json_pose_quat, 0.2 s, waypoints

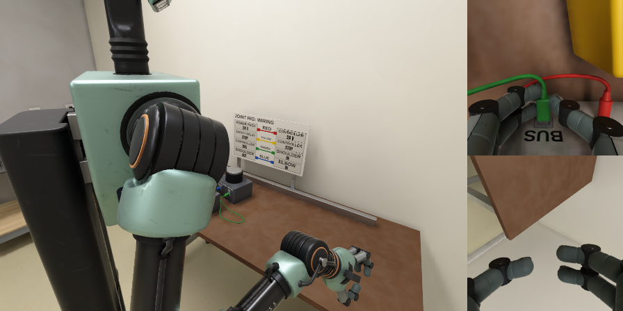R 470 -308 238, 78 -14 -61, 62 26 74, 22, tips 0 -20 130, 12 19 131, -12 20 131. L 349 665 58, 4 0 -100, -16 99 0, 7, tips 0 11 145, 12 -11 146, -12 -14 146. Base. Camera 0 -498 717, 45 81 -38, 88 -48 2
{"right": {"position": [0.470, -0.308, 0.238], "rotation": [0.387, 0.568, 0.693, 0.216], "gripper": 0.022, "thumb": [0.000, -0.020, 0.130], "index": [0.012, 0.019, 0.131], "middle": [-0.012, 0.020, 0.131]}, "left": {"position": [0.349, 0.665, 0.058], "rotation": [0.021, -0.079, 0.997, 0.001], "gripper": 0.007, "thumb": [0.000, 0.011, 0.145], "index": [0.012, -0.011, 0.146], "middle": [-0.012, -0.014, 0.146]}, "base": [0.000, 0.000, 0.000]}

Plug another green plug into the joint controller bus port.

{"right": {"position": [0.471, -0.308, 0.238], "rotation": [0.386, 0.569, 0.693, 0.216], "thumb": [0.000, -0.020, 0.129], "index": [0.012, 0.019, 0.130], "middle": [-0.012, 0.019, 0.131]}, "left": {"position": [0.359, 0.666, 0.059], "rotation": [0.026, -0.079, 0.997, 0.002], "gripper": 0.000, "thumb": [0.000, -0.017, 0.128], "index": [0.012, 0.011, 0.135], "middle": [-0.012, 0.009, 0.136]}}
